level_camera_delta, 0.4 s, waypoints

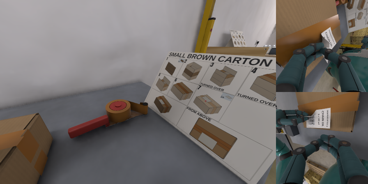R -268 67 40, -48 85 -21, 79 53 33, 0, tips 0 -4 145, 12 4 146, -12 4 146. L -408 143 38, 70 68 23, 71 -70 -9, 0, tips 0 3 144, 12 -3 145, -12 -4 145. Base. Head 0 26. Camera 1073, 0 44 90, 100 0 0

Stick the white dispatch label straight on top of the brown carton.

R448556514500499500500t500501500i500499500m500498500 L499501500500500500500t500489495i500509496m500511495 B500500500
